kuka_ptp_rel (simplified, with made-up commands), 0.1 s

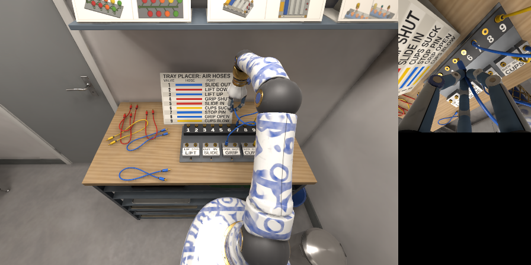R joints 8 42 9 66 -6 71 166, 638 -21 189, 3 1 -100, -96 -26 -4, 5, tips 0 -8 148, 9 7 148, -10 5 148. Torso joints 594. Base. Head 0 50. Camera 18 150 735, 64 0 -77, 0 -100 0

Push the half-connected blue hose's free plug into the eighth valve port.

PTP_REL {A1 0.13, A2 0.24, A3 0.01, A4 -0.32, A5 0.05, A6 0.13, A7 -0.17}
GRIP(0.0)
SET_thumb({thumb_x 0.0, thumb_y -1.3, thumb_z -1.1})
